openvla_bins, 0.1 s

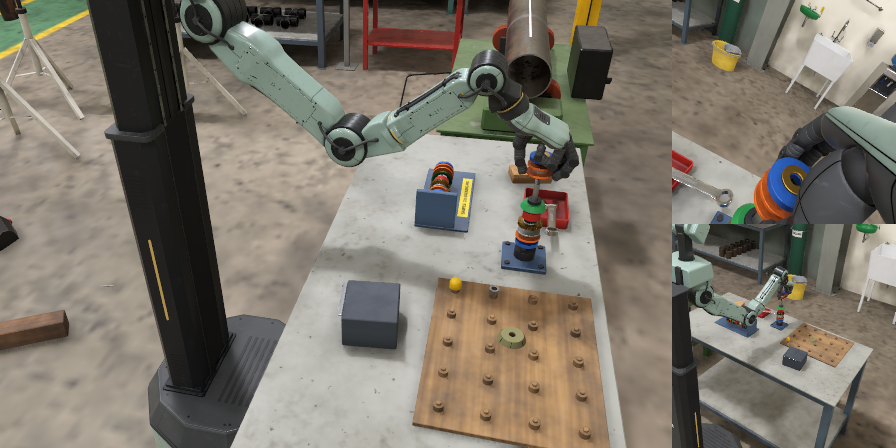R 438 -118 1331, 9 74 66, 96 12 -27, 49, tips 20 20 149, 31 88 150, 8 89 150, -13 51 67. Base. Camera 894, -2 -83 -56

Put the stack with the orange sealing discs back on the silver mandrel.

128 129 129 128 128 128 77 128 128 128 128 128 128 128 128 128 128 128 128 128 128 128
